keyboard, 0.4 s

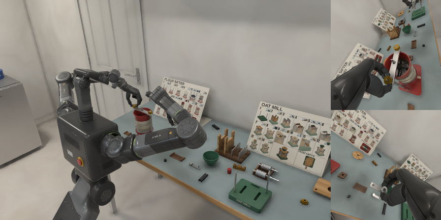R 6 708 1234, 1 100 0, 73 0 69, 15, tips 15 32 124, 24 62 125, 5 61 125, -10 43 56, -22 42 51. L -240 744 1547, 2 100 -1, -100 2 4, 20, tips 15 -28 124, 23 -63 126, 6 -63 125, -10 -43 56, -22 -42 51. Base. Camera 991, -3 46 89, 100 6 0

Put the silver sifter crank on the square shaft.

R> x15 L> e28 l1 x15
